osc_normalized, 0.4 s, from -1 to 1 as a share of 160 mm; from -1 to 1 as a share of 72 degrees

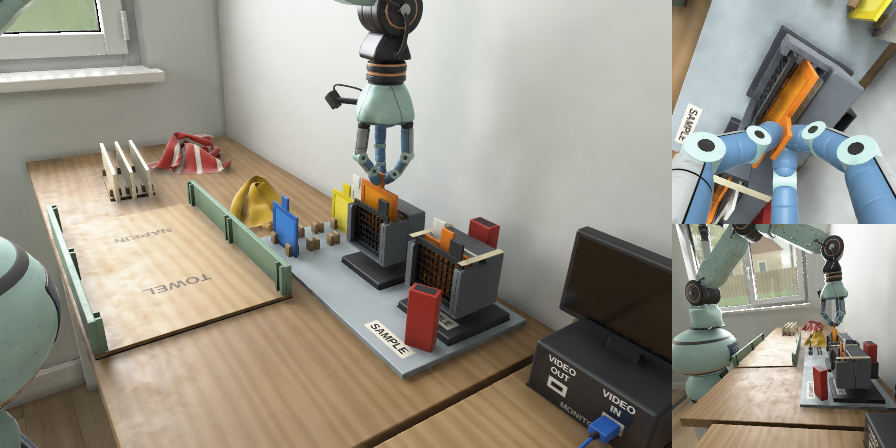R 560 -216 185, 0 -1 -100, 98 -19 1, 0, tips 0 -9 146, 5 4 145, -6 4 144. Base. Camera -48 -741 462, 63 65 -41, 72 -69 2

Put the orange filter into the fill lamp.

[-0.004, -0.002, -0.184, 0.000, 0.000, 0.000, 0.91, 0.000, -0.079, 0.063, 0.050, 0.071, 0.060, -0.048, 0.067, 0.060, 0.000, 0.000, 0.000]
